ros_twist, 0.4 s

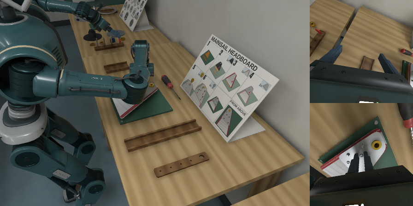R 470 -9 890, -1 1 -100, 93 -36 -1, 16. L 446 365 1030, 70 11 -71, 15 -99 0, 110. Base. Camera 168 -885 1541, 30 71 -63, 92 -39 0

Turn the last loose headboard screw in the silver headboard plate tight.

right_twist: {linear: {x: 0.000, y: 0.000, z: 0.000}, angular: {x: 0.01, y: -0.03, z: 2.24}}
right_gripper: {position: 0.016}
left_twist: {linear: {x: 0.000, y: 0.000, z: 0.000}, angular: {x: 0.00, y: 0.00, z: 0.00}}
left_gripper: {position: 0.110}
cmd_vel: {linear: {x: 0.000, y: 0.000}, angular: {z: 0.000}}
